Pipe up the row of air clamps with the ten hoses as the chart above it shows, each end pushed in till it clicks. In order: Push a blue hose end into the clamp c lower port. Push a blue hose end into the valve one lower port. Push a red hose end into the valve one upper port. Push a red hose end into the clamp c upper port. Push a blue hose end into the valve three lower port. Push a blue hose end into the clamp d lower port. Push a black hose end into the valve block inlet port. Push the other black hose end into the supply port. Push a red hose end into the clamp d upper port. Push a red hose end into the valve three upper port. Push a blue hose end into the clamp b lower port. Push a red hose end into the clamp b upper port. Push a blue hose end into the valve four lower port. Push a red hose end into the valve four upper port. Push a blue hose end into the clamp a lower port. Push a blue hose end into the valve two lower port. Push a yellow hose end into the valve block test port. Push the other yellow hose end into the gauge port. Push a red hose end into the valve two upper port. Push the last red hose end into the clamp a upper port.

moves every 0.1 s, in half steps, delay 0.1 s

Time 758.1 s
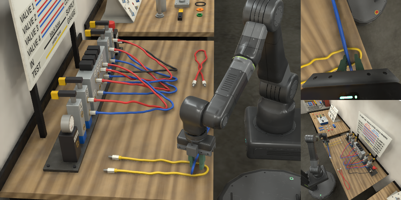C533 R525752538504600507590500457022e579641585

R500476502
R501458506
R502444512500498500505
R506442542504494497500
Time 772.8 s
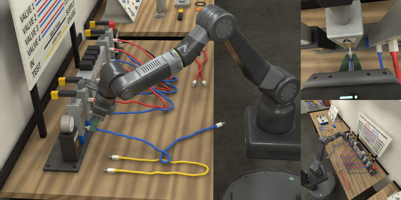C533 R437739579461592505512500599013e545655599

hold
hold
R496496503
R494496503
R490496503
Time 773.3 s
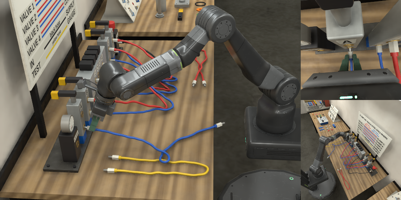C533 R437739579461592505512500599013e544655599

hold
hold
hold
R495494505
R493490505
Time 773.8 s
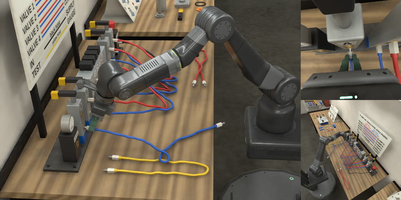C533 R437739579461592505512500599013e544655599

R491490505
hold
R495496505
hold
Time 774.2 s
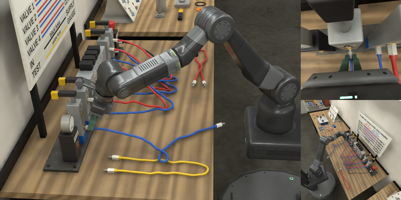C533 R436738579461592505512500599013e544655599

hold
R486496504
R478496505
R475498505
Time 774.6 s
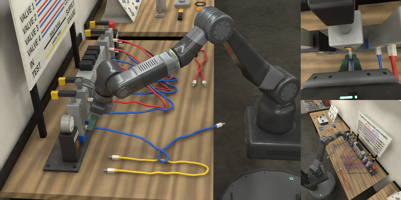C533 R435737579462592505512500599013e543656599

R476498505
R483498506
hold
R487500506
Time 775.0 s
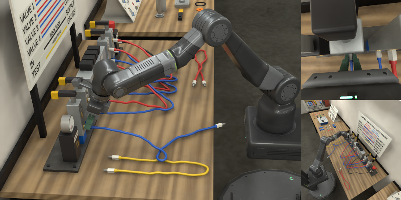C533 R433737579462592505512500599013e541658598

hold
R488500504
R498498502
R506498501
R508498501
R508498503500500500514
